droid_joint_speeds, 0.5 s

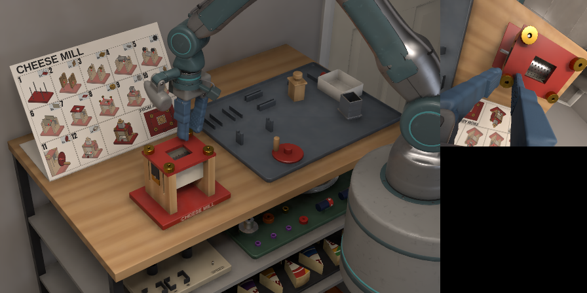R joints -35 34 103 7 42 18, 473 336 156, -2 8 -100, -21 97 8, 24. Torso joints 269. Base. Camera -759 1073 1165, 67 -46 -59, -56 -83 1

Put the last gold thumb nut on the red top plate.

[-0.01, 0.00, 0.01, -0.04, -0.05, 0.70, 1.00, 0.000, 0.000, 0.000, 0.000]
